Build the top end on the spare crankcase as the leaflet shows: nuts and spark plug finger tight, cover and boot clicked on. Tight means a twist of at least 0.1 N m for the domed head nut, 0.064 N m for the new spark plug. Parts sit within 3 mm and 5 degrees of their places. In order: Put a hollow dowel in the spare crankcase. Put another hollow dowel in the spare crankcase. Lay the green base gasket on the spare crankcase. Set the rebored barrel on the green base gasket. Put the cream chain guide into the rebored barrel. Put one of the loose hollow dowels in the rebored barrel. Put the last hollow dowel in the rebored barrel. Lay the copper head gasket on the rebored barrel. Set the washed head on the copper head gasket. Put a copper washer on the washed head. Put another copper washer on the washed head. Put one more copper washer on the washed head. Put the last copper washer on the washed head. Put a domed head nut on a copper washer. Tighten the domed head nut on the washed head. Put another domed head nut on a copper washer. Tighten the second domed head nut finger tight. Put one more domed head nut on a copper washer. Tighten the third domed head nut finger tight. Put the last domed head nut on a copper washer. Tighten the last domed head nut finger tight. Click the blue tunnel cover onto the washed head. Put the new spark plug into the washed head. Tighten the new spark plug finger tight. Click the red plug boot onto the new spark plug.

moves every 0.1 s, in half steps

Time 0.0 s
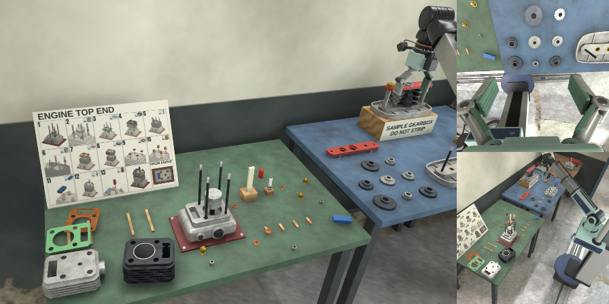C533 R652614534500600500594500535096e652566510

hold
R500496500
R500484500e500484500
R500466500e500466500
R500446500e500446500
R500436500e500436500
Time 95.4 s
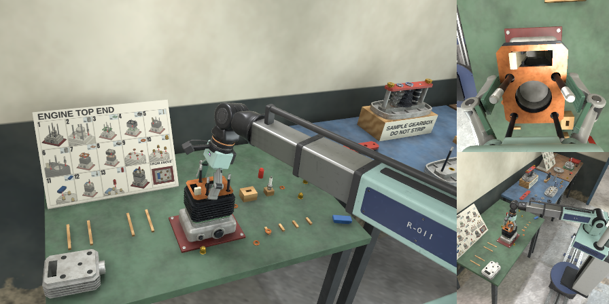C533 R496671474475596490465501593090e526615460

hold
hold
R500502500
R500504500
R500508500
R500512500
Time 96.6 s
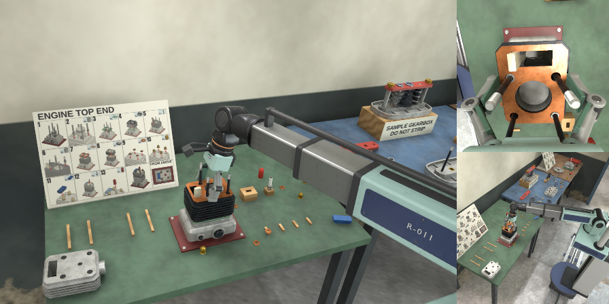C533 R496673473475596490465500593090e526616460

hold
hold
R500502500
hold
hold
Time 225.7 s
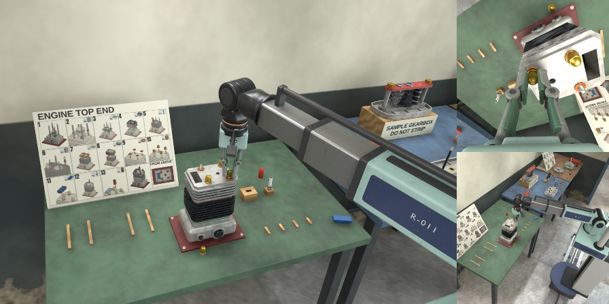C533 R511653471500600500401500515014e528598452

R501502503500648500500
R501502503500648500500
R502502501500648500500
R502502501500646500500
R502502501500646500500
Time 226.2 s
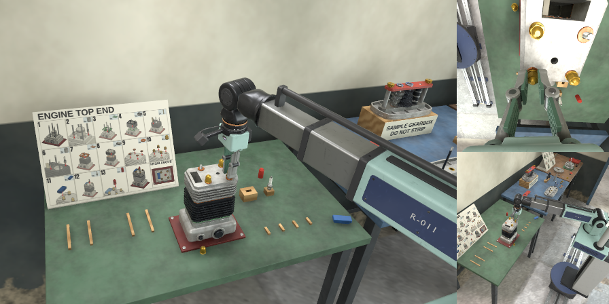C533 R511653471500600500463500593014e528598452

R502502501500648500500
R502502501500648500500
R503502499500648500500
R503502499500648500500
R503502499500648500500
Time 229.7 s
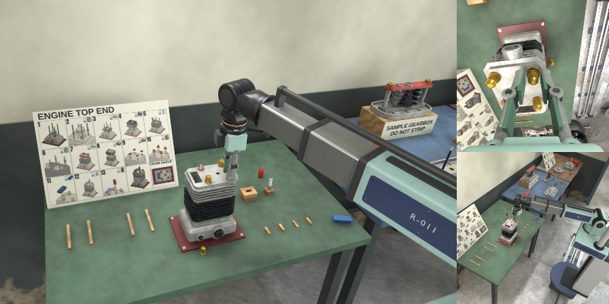C533 R511654471500600500537500407022e527598452

R501500498500348500500
R500500500500348500500
R500500500500346500500
R500500500500346500500
R500500500500348500500
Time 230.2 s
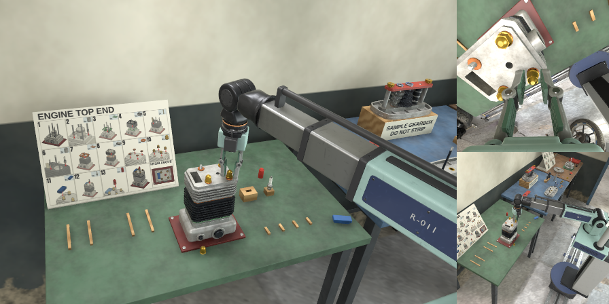C533 R511654471500600500600500490022e528598452

R500500500500348500500
R500500500500348500500
R500500500500348500500
R500498500500348500500
R502498501500348500500
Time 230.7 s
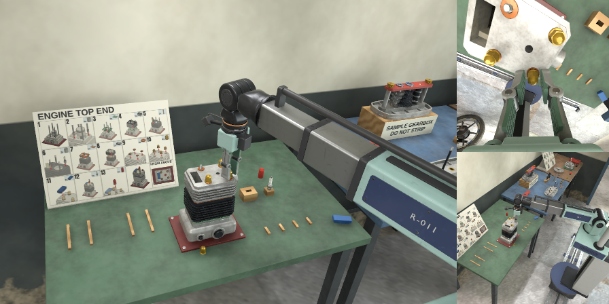C533 R511654471500600500555500584022e528598452

R502500501500348500500
R502500501502348501500
R500500500502346501500
R500500500502346501500
R499500502501348498500
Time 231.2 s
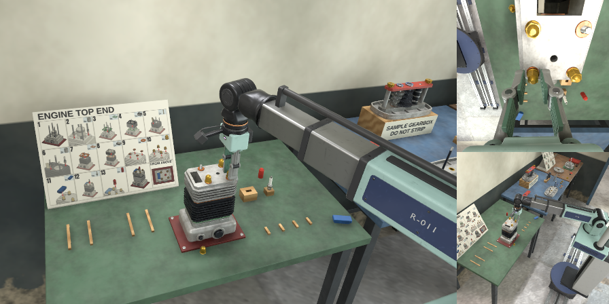C533 R512654471499600500461500592022e528598452

R497500501501348498500
R497500501500348500500
R500500500500374500485
R500500500500420500500
hold
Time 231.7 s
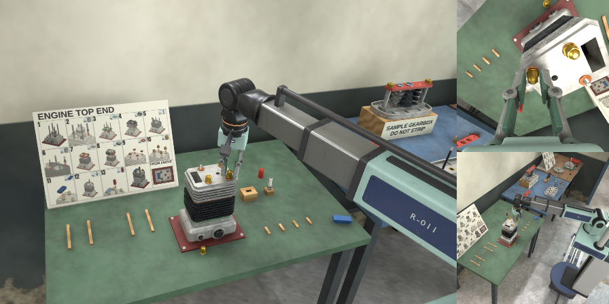C533 R511654471500600500402500519015e528598452

R500500500500488500500
hold
hold
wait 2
R500500500500548500500
R500500500500598500500
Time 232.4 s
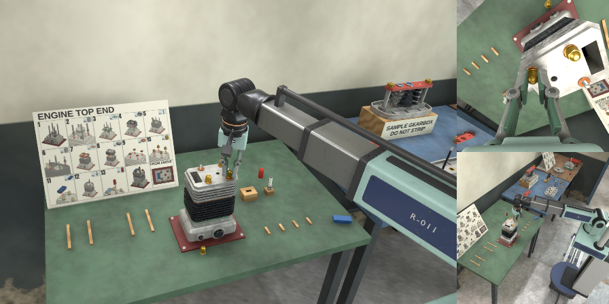C533 R511654471500600500401500517014e528598452

R500500500500636500500
R500500500500648500500
R500500500500650500500
R500500500500652500500
R500500500500652500500
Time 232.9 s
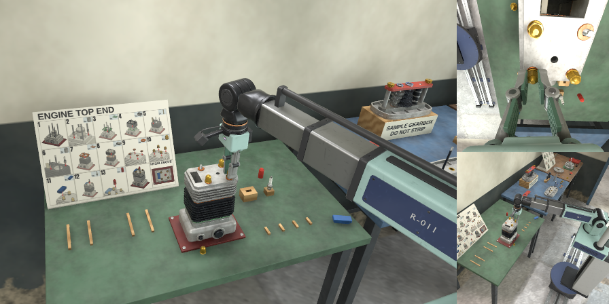C533 R511654471500600500456500590014e528598452

R500500500500652500500
R498500499500652500500
R498500499500654500500
R498500499500654500500
R500500500500652500500
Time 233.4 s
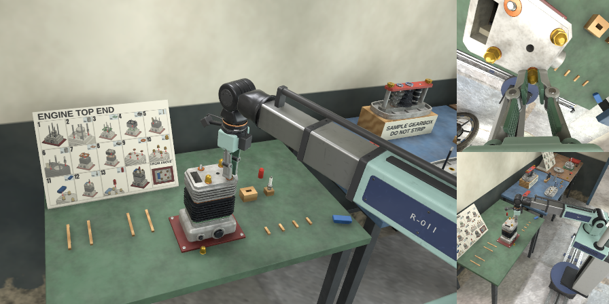C533 R511654471500600500560500580014e528598452

R499500502500652500500
R499500502500652500500
R499500502500654500500
R499500502500652500500
R499500502500652500500
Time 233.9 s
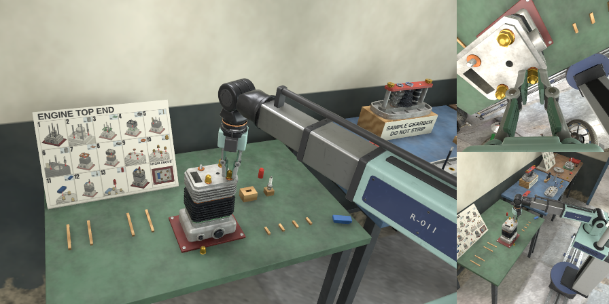C533 R511654471500600500596500473014e527598452

R499500502500652500500
R499500502500654500500
R499500502500654500500
R502500501500652500500
R502500501500652500500
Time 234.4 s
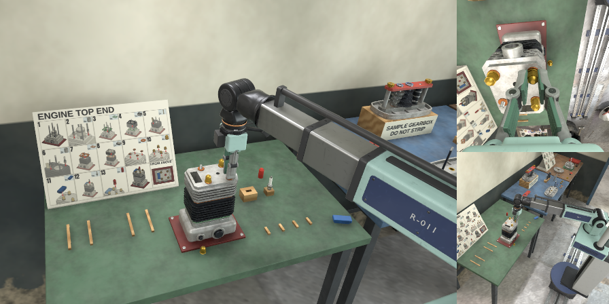C533 R511654471500600500521500402014e527598452

R502500501500652500500
R502500501500646500500
R500500500500604500500
R500500500500558500500
hold
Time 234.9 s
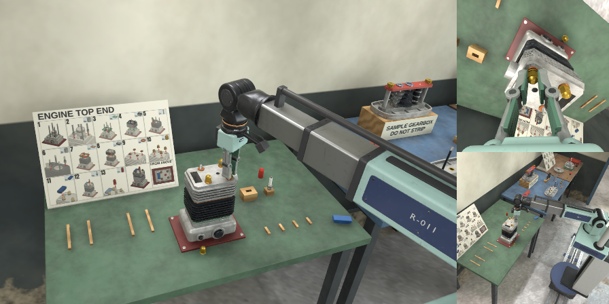C533 R511654471500600500439500421014e528598452

hold
hold
hold
R500500500500500500515
R500500500500500500508
hold
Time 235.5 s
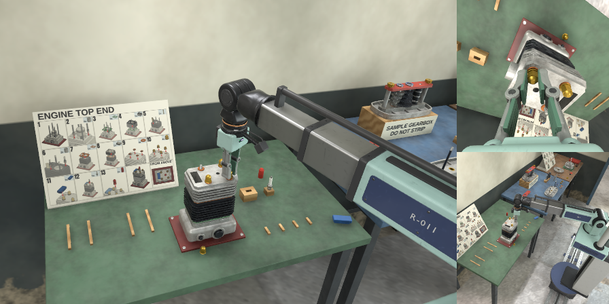C533 R511654471500600500436500423020e528598452

hold
hold
hold
R500500500500474500500
R500500500500428500500
R500500500500384500500
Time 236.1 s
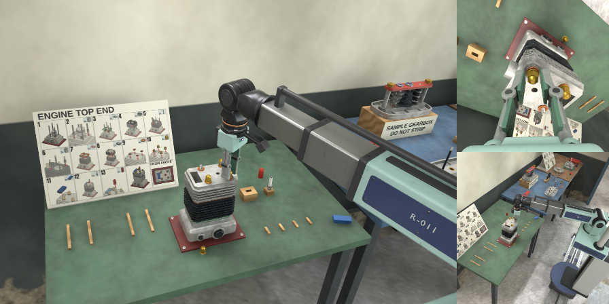C533 R511654471500600500447500415022e528598452

R501500498500360500500
R501500498500350500500
R501500498500348500500
R500500500500348500500
R500500500500348500500
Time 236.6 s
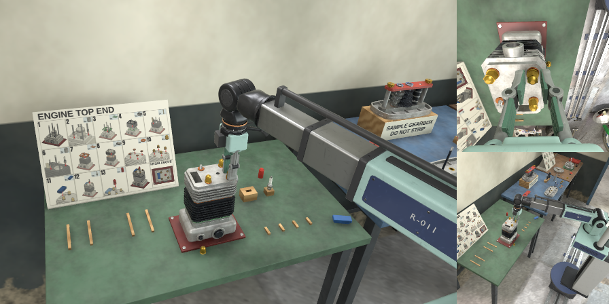C533 R511654471500600500547500412022e528598452

R500500500500348500500
R500500500500348500500
R500500500500348500500
R502500501500346500500
R502500501500346500500
